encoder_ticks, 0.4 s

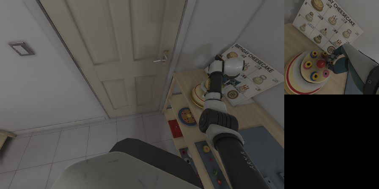R joints 53 -1 48 -29 -75 52, 681 -296 185, 5 1 -100, 65 -76 2, 6, tips 15 35 124, 24 53 125, 6 60 125, -10 43 56, -22 42 51. Torso joints 462. Base. Camera 61 24 695, 55 22 -80, 37 -93 0
2654,2036,2593,1717,1198,2642,6,15,35,124,24,53,125,6,60,125,-10,43,56,-22,42,51,462,0,0,2048

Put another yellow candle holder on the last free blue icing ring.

2658,2034,2582,1711,1199,2642,19,15,27,124,25,65,125,6,68,126,-10,42,58,-21,41,52,462,0,0,2048
